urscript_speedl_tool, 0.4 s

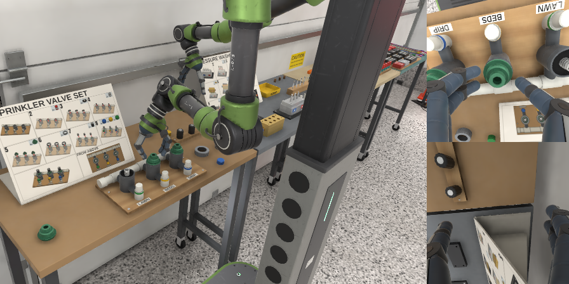R -32 621 1550, 0 100 0, -73 0 68, 126, tips 0 -75 146, 12 74 147, -12 74 147. L -136 680 1051, 4 100 2, -84 4 -54, 48, tips 0 33 145, 12 -32 147, -12 -32 147. Camera 792, 5 50 86, 99 -11 0

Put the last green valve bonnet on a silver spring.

speedl(in_tool([0.000, 0.000, 0.000, 0.00, 0.00, 0.00]), a=5) # right
rq_move(0) # right
set_thumb([0.000, 0.000, 0.000]) # right
set_index([0.000, 0.000, 0.000]) # right
set_middle([0.000, 0.000, 0.000]) # right
speedl(in_tool([0.000, 0.000, -0.037, 0.00, 0.00, 0.00]), a=5) # left
rq_move(158) # left
set_thumb([0.000, 0.000, 0.000]) # left
set_index([0.000, 0.000, 0.000]) # left
set_middle([0.000, 0.000, 0.000]) # left
